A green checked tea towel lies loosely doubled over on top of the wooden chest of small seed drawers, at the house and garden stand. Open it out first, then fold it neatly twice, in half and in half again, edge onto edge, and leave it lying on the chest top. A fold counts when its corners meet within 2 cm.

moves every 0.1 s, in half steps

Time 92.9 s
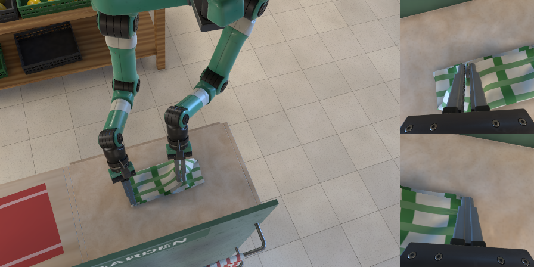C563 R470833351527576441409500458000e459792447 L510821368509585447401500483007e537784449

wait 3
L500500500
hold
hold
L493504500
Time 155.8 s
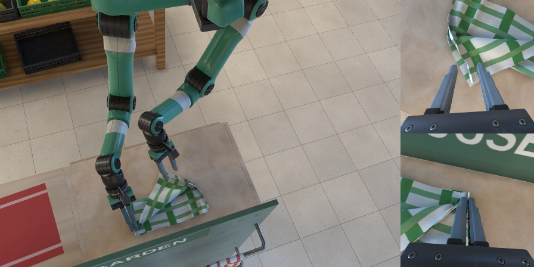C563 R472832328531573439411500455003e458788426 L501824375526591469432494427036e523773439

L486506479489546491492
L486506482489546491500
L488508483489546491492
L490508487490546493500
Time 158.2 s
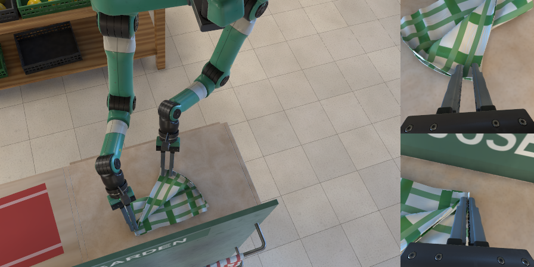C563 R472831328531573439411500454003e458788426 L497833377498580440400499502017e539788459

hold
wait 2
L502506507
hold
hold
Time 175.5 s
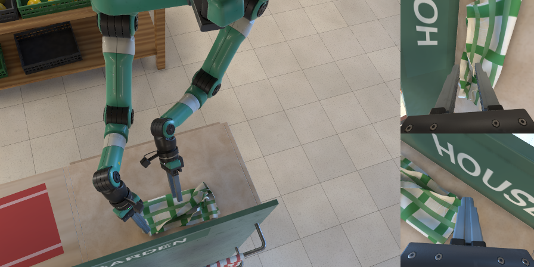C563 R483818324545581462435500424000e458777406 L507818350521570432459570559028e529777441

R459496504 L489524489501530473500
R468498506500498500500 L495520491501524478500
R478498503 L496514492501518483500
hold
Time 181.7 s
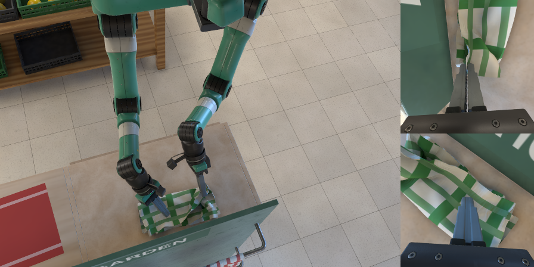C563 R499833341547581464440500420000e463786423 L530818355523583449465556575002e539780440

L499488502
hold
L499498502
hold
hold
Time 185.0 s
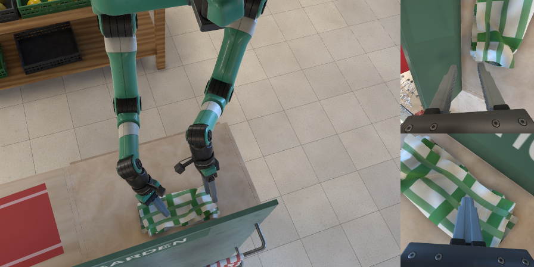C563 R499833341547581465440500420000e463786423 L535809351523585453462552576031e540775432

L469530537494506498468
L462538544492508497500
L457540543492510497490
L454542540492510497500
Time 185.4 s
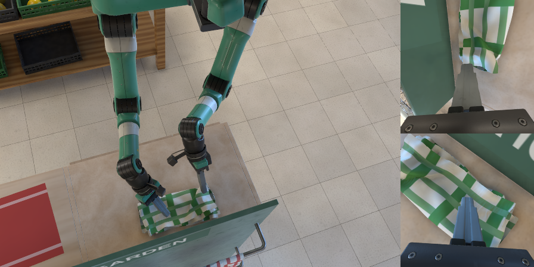C563 R499833341547581465440500420000e463786422 L529815357523583449467556576000e539780440

L456540534494510498500
L464532528496508499500
L474522518496506499500
L484512511
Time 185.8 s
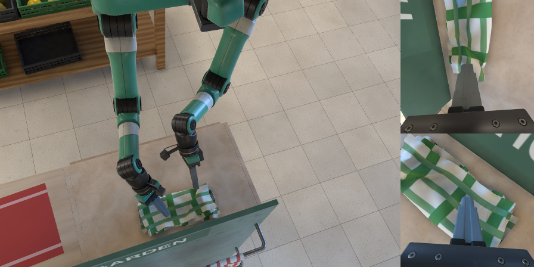C563 R499833341547581465440500420000e463786422 L523820362521581445470559575000e538783446

hold
hold
hold
R500504500 L508510503503500500500
R501504498502500501500 L515520504504498501500
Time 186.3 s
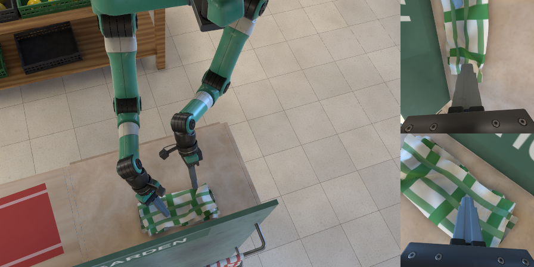C563 R499833341547581464440500420000e463786423 L523822362521581446471558576000e538783447

L522534507508494503500
L526542505509490505500
L524544501509490505500
L521542496508492503500
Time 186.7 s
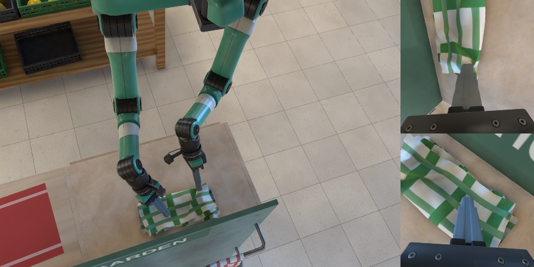C563 R500833341547581465440500420000e463786422 L527828363522584451466554577000e540784447

L515532487504494501500
L514524478503494500500
L516514469500494500500
L517508465500494500500
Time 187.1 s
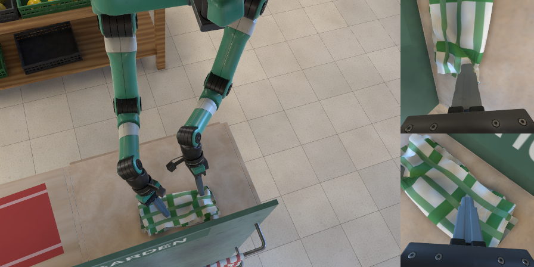C563 R500833341547581465440500420000e463786422 L530832359523585453463553577000e540782443

L516504462
L516500462
L516500462
L516500462
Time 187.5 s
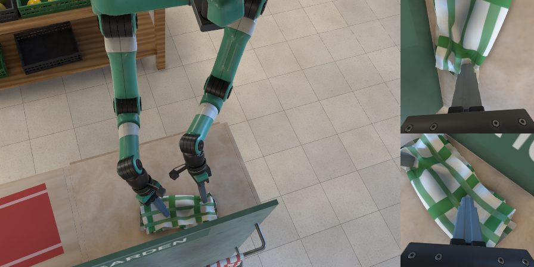C563 R500833341547581465440500420000e463786422 L532833353524585453462553576000e540779438

L516500462
L515500464
L514500468
L512500474
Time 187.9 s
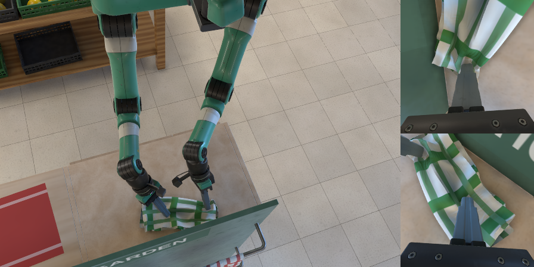C563 R500833341547581465440500420000e463786422 L535832347524585453462553576000e540775433

L509494482
L505486491
L499468502
L496452512
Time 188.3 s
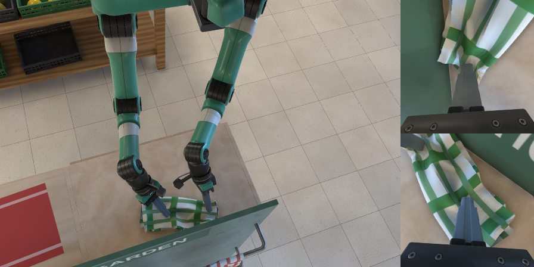C563 R500833341547581465440500420000e463786422 L536829345524585453462553576000e540774431

L494440518
L493440520
L493458515
L495478509
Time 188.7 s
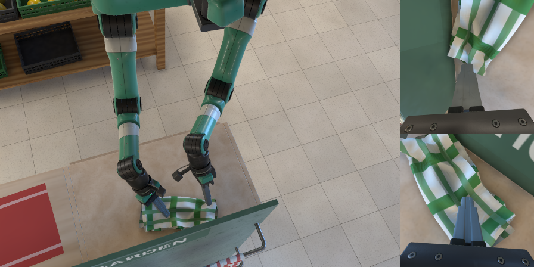C563 R500833341547581465440500420000e463786422 L534820348524585453462553576000e540776433

hold
hold
hold
hold
L500500500490462520500
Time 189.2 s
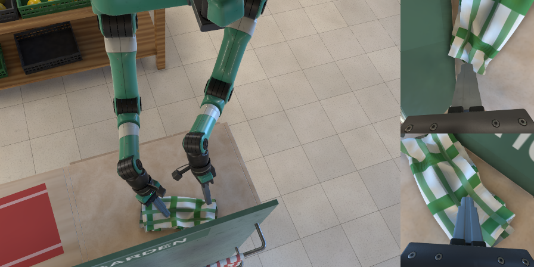C563 R500833341547581465440500420000e463786422 L534820348524585453462553576000e539776433

L500500500478426541500
L500500500471398558500
L500500500468388561500
L500500500468384564500
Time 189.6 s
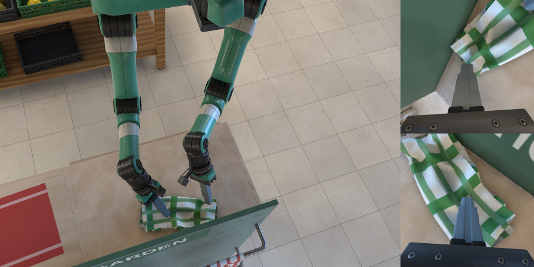C563 R500833341547581465440500420000e463786422 L534820348524585453420544540000e540776433

L500500500468384564500
L500500500468384564500
L497502500468392561500
L484504501474428543500
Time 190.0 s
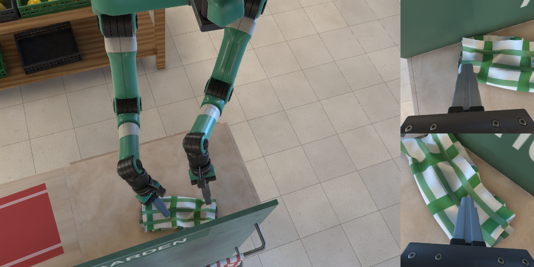C563 R500833341547581465440500420000e463786422 L534820348524585453404512473000e539775433

L468512503483472522500
L453526502488510506500
L446540501488532499500
L452552503490536497500
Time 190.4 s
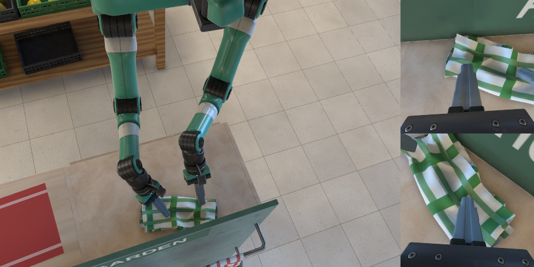C563 R500833341547581465440500420000e463786422 L528823348519583447406500466000e539778437

L466554502490532497500
L482546501493522500500
L490534500496512499500
L497524500
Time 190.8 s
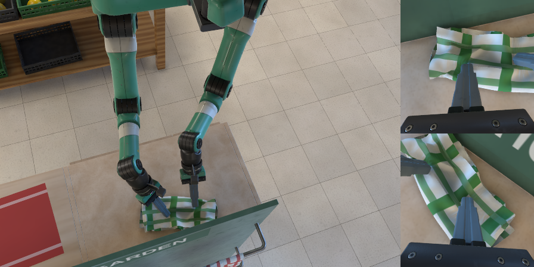C563 R500833341547581465440500420000e463786422 L523831349512580441402500481000e540780441

L500516500
L500510500
hold
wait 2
R496504505499498502500 L500504507
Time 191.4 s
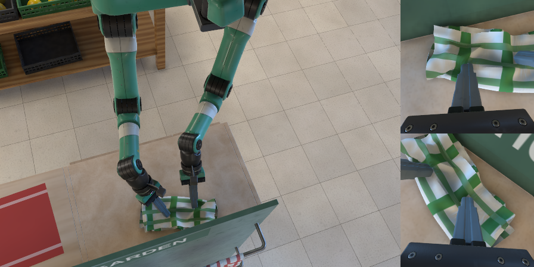C563 R500833341547581465440500420000e463786422 L523833348511579440402500481000e540780441

R494504508 L496504515502498501500
R490504513499492502500 L488504526504498501500
R487504517500488500500 L480504535504496501500
R483504522500484500500 L474504543504496501500
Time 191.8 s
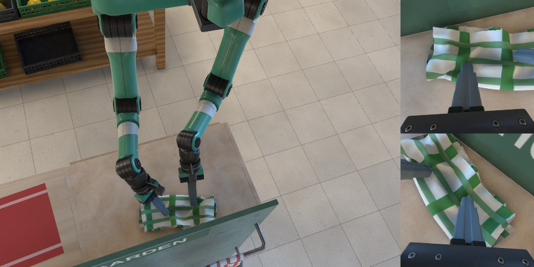C563 R499833342548581466443499418000e462787423 L521833351512580441402500480000e539781443

R482504524500484500500 L470504545504496501500
R481504525502482501500 L468504548504496501500
R481504525502482501500 L466504547504494501500
R479504524502480501500 L466504547
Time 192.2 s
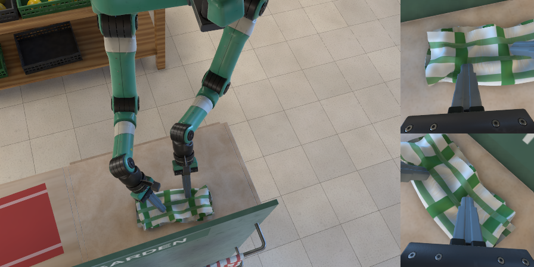C563 R496833346551581470451499413000e461787424 L516833358513581443402500478000e538783446

R480504523502480501500 L465504546503494500500
R481504521502480501500 L463504545504494501500
R483504522502478501500 L462504544504494501500
R483504522502478501500 L462504544504494501500
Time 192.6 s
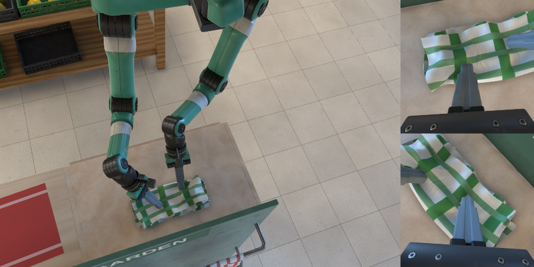C563 R493833349554581476461499408000e459787423 L510833365514582444403500475000e536784449

R483504522502478501500 L460504542504494501500
R484504521502476501500 L458504541504494501500
R485504519502476501500 L457504540506494502500
R488504516502474501500 L458504536506492502500
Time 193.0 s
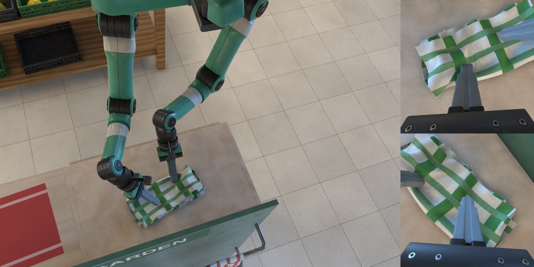C563 R490833352557581484474499404000e458786421 L504833372516583446404500472000e533783451

R489504514502476501500 L458504531
R491504511502480501500 L466504524504494501500
R495504509502484501500 L474502518
L484496511
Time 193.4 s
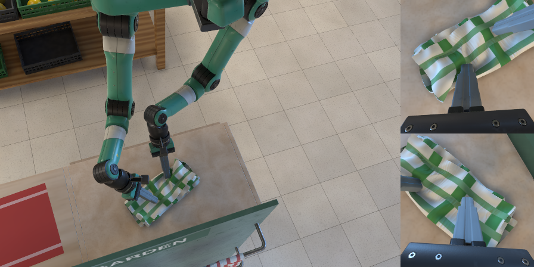C563 R489833353558581491485499401000e457785418 L498833376517584448405500468000e529782451

L495488506
L505468506502504501500
L516452505500512500500
L531442509500520500500
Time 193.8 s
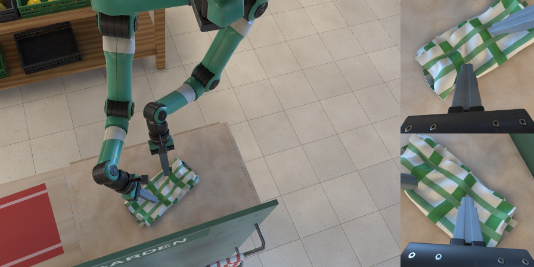C563 R489833353558581492487499401000e457784418 L498829377516584448405500470000e530782452

L543442510500524500500
L545454510500524500500
L541468509501520498500
L526484505501514498500
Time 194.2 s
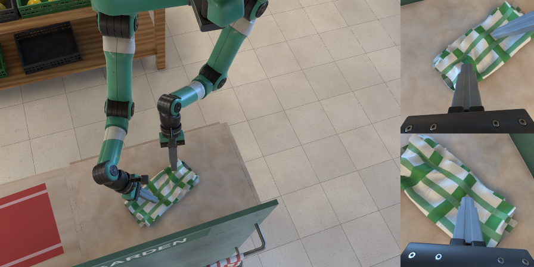C563 R489833353558581492487499401000e457784418 L505821378509584446401499484000e536786455

hold
hold
hold
hold
L494502498496504499500
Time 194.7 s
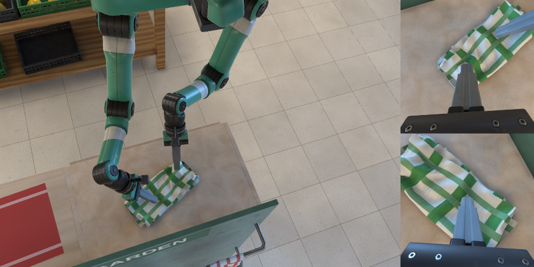C563 R489833353558581492487499401000e457784418 L507820378507584447401500487000e538786455

L485504493488510499500
L475510491481518495500
L469514488474526495500
L469520488469530494500
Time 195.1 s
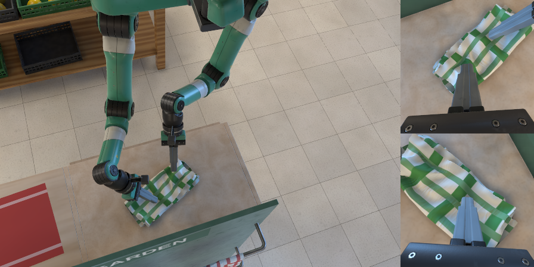C563 R489833353558581492487499401000e457784418 L503821377504579439400501495000e539787458

L473524492468532493500
L477530497468532493500
L480534503469532494500
L485534506472528496500
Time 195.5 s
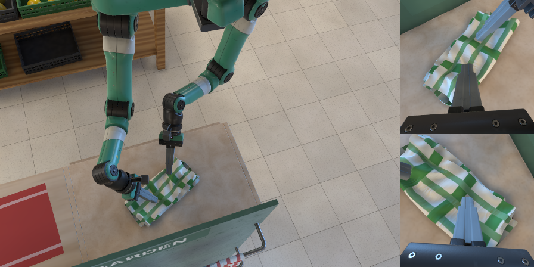C563 R489833353558581492487499401000e457784418 L499825376495566425401506513000e544790465

L491532508477524497500
L495530506
L498528503493508500500
L499524502
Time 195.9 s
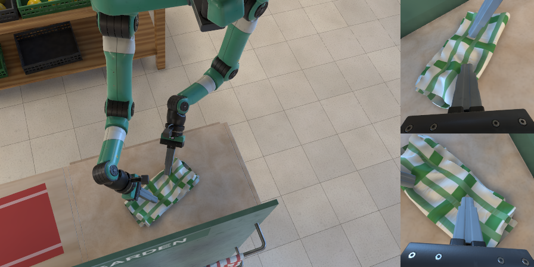C563 R489833353558581492487499401000e457784418 L498831377487559420403509522000e548791470

L502518501498500499512
hold
L504506501500500500522
L509506502502500504500
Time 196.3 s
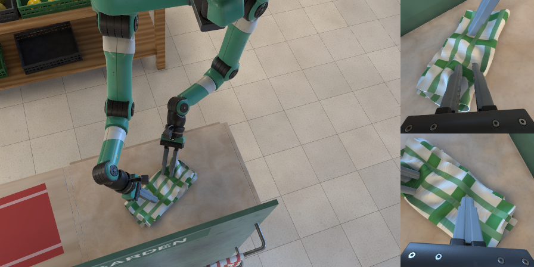C563 R489833353558581492487499401000e457784418 L498832376487557419403509522024e548791470

L514506501504500505513
L518506499504500505500
L520506497504500505513
L520506497504500505500
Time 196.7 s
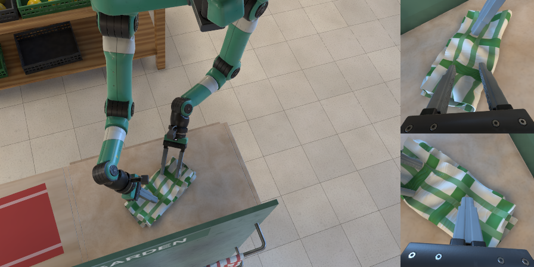C563 R489833353558581492487499401000e457784418 L500832376485558420403506522048e550791471

L520506497504500505513
L521506499
L520506497502500501512
L521506499
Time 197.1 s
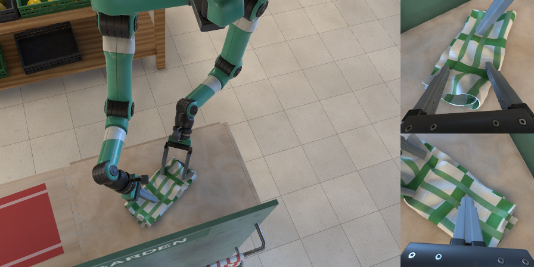C563 R489833353558581492487499401000e457784418 L503832375483558420403503523072e552792472

L518506499503500500500
L520506497
L517504498
hold
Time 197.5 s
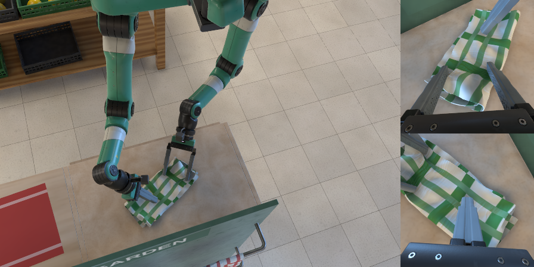C563 R489833353558581492487499401000e457784418 L506832375482558420403502523073e552792473

hold
L506496502
L504484501
L504464501
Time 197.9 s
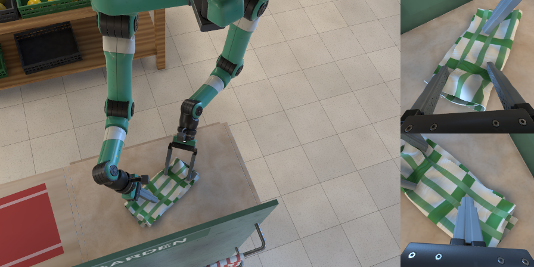C563 R489833353558581492487499401000e457784418 L507832375483558421403502523073e553792473

L500448500
L500444500
L500450500
L500466500
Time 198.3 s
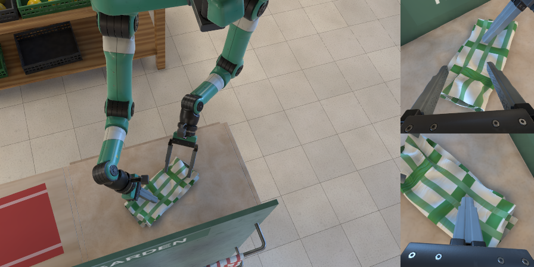C563 R489833353558581492487499401000e457784418 L507823375483559421403502523073e552792473

hold
hold
hold
hold
L504498505499498504496
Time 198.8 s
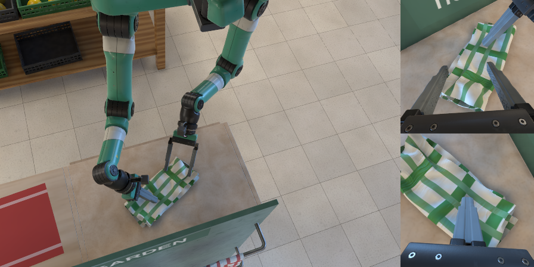C563 R489833353558581492487499401000e457784418 L507821375483559421403503523073e552792473

L510498510498496506484
L519494517494494508500
L529492525490494507481
L540494533484494505500
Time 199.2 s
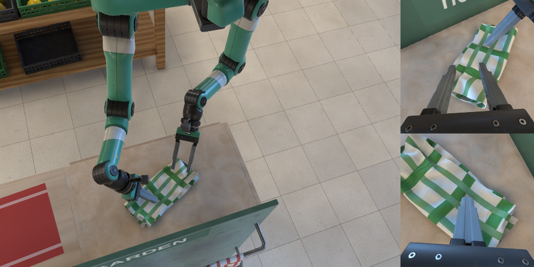C563 R489833353558581492487499401000e457784418 L510820378483555418402499520042e555792476

L548496539480496503487
L552498540478500503500
L552502537476504505500
L544512531479508504500
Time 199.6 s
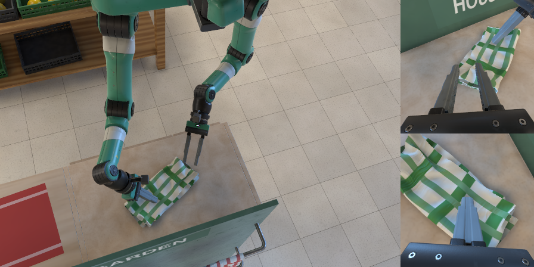C563 R489833353558581492487499401000e457784418 L519820384482544412402500520030e563791488

L535520524484508505500
L522522514489508501500
L514520508493506502500
hold
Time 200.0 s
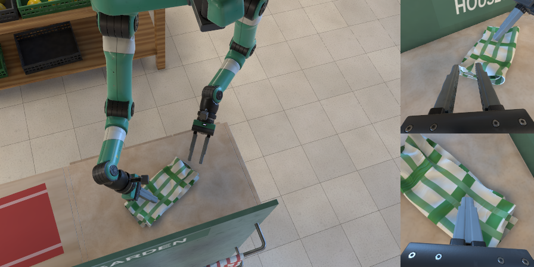C563 R489833353558581492487499401000e457784418 L522823386477538410403499524030e566790494

hold
hold
hold
L504500498498500499503
L510500493498500499506
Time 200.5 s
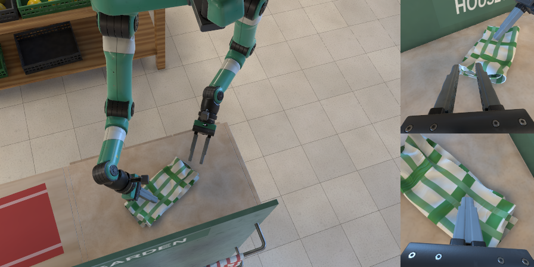C563 R489833353558581492487499401000e457784418 L523823386477537410403500524030e565789495

L518500486497498498500
L525498481496496499500
L525498481
L521498486496498502500
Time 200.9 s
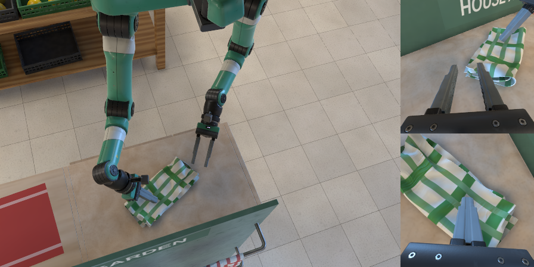C563 R489833353558581492487499401000e457784418 L527823383479535409403500523036e564790495

L515498491
hold
hold
L500500500
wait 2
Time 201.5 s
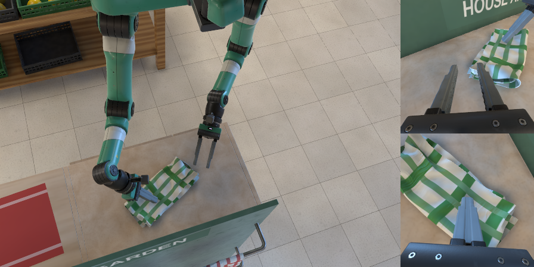C563 R489833353558581492487499401000e457784418 L528823382479534409403500523036e563790495

L499500502510484540500
L499500502519470580500
L499500502526458611500
L500500500529456620500
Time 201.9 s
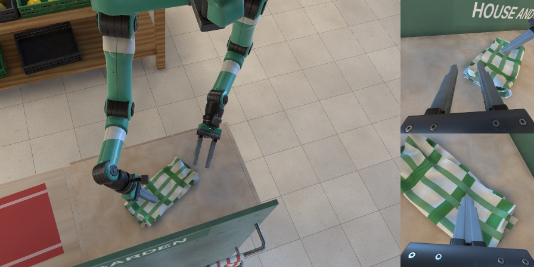C563 R489833353558581492487499401000e457784418 L528823382479534409407465509036e563790495

L500500500529454623500
L500500500529452623500
L500500500529452623500
L500500500528452625500
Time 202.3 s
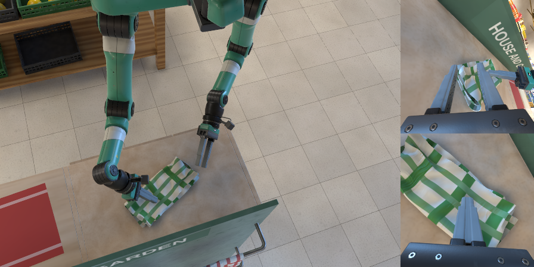C563 R489833353558581492487499401000e457784418 L528823382479535409453414478036e563790495

L502502501528454625500
L502502501529454626500
L502500501529454626500
L500500500528456618500
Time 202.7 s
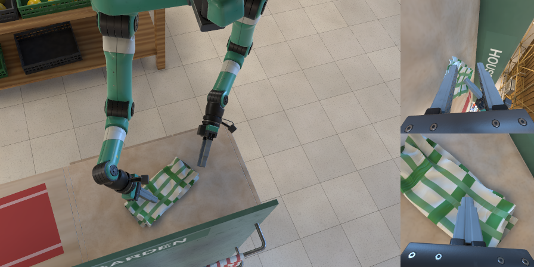C563 R489833353558581492487499401000e457784418 L528823382478534409528413461036e563790495

L499500502521468584500
L499500502510482546500
hold
hold
